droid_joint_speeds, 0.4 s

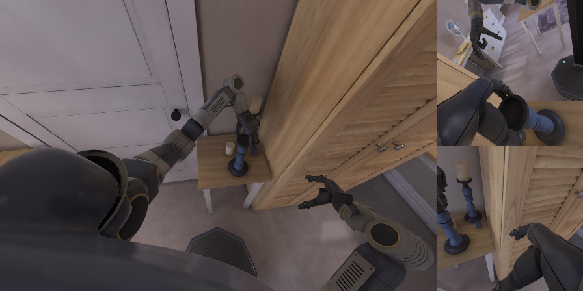R joints -4 -7 26 131 33 -88 10, 381 -187 984, 9 49 -87, 98 -18 0, 96, tips 15 -12 123, 23 106 124, 6 106 125, -10 40 66, -22 39 60. L joints 12 58 -35 56 69 -108 -87, 523 82 984, 0 0 -100, 46 89 0, 66, tips 17 -6 124, 24 -87 125, 6 -87 125, -10 -42 56, -21 -42 51. Torso joints 643. Base. Camera 101 30 1495, 55 23 -80, 39 -92 0

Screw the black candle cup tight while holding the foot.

[0.00, 0.00, 0.00, 0.00, 0.00, 0.00, 0.00, 0.00, 0.000, 0.000, 0.000, 0.000, 0.000, 0.000, 0.000, 0.000, 0.000, 0.000, 0.000, 0.000, 0.000, 0.000, 0.000, 0.04, -0.07, 0.03, 0.11, -0.03, 0.05, 0.13, 0.23, 0.008, 0.034, 0.000, 0.001, -0.021, 0.000, 0.000, -0.018, 0.000, 0.000, 0.004, 0.002, 0.000, 0.000, 0.000, 0.000, 0.000, 0.000, 0.000]
